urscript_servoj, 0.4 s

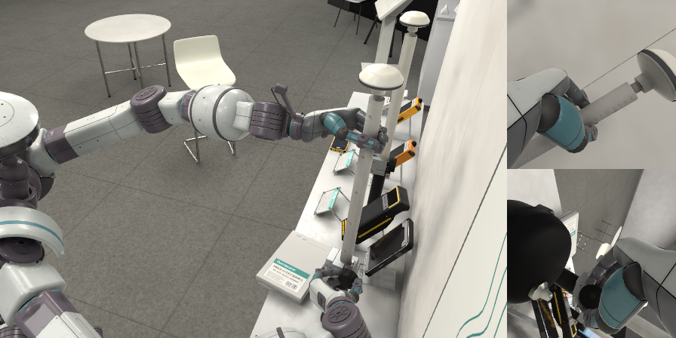R joints 68 64 -30 73 125 -78 -153, 789 -518 279, 86 38 -33, -47 85 -24, 37, tips 14 28 152, 31 85 155, 6 86 155. L joints 124 -9 -82 55 43 -28 147, 826 -481 678, 17 -99 -1, -99 -17 1, 0, tips 20 -52 150, 30 -72 154, 5 -65 153. Torso joints 530. Camera 297 -1046 1160, 32 73 -60, 91 -41 0
servoj([1.1789, 1.1087, -0.5194, 1.2672, 2.1822, -1.3591, -2.6659]) # right
rq_move(175) # right
set_thumb([0.014, 0.028, 0.152]) # right
set_index([0.031, 0.085, 0.155]) # right
set_middle([0.006, 0.086, 0.155]) # right
servoj([2.1597, -0.1595, -1.4359, 0.9612, 0.7440, -0.4807, 2.5714]) # left
rq_move(255) # left
set_thumb([0.020, -0.052, 0.150]) # left
set_index([0.030, -0.072, 0.154]) # left
set_middle([0.005, -0.065, 0.153]) # left
set_torso([0.530])

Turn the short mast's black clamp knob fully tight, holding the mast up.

servoj([1.1743, 1.0527, -0.4827, 1.1562, 2.3195, -1.4292, -2.5541]) # right
rq_move(210) # right
set_thumb([0.029, 0.054, 0.146]) # right
set_index([0.029, 0.070, 0.150]) # right
set_middle([0.006, 0.076, 0.152]) # right
servoj([2.1623, -0.1425, -1.4354, 0.9743, 0.7472, -0.4809, 2.5674]) # left
set_thumb([0.024, -0.069, 0.143]) # left
set_index([0.029, -0.063, 0.151]) # left
set_middle([0.006, -0.064, 0.152]) # left
